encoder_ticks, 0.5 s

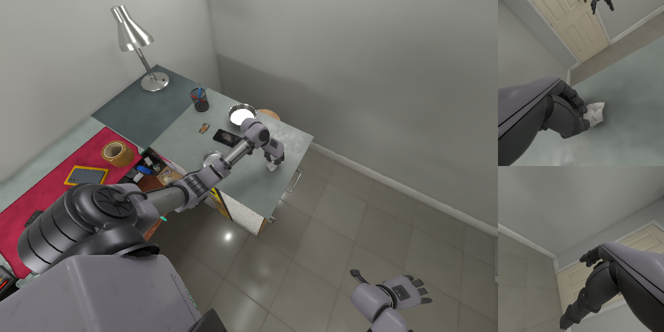R joints 0 15 100 150 50 -154, 535 -364 218, 26 -48 -83, 89 -21 40, 96, tips 15 -12 123, 26 105 124, 5 106 125, -16 106 122, -40 102 103. L joints 18 16 86 47 -81 -56, 538 284 216, 4 -2 -100, -55 83 -3, 11, tips 15 -34 124, 22 -60 125, 5 -60 125, -11 -40 66, -27 -38 59. Torso joints 575. Base. Camera 199 48 967, 28 34 -90, 78 -63 0
2048,2218,3187,3754,2621,295,96,15,-12,123,26,105,124,5,106,125,-16,106,122,-40,102,103,2254,2225,3028,2584,1121,1408,11,15,-34,124,22,-60,125,5,-60,125,-11,-40,66,-27,-38,59,575,0,0,2048

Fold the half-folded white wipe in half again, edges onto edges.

2047,2218,3188,3754,2621,295,96,15,-12,123,26,105,124,5,106,125,-16,106,122,-40,102,103,2251,2237,3024,2588,1117,1407,4,16,-42,122,22,-57,124,5,-56,124,-11,-40,65,-27,-38,58,574,0,0,2048
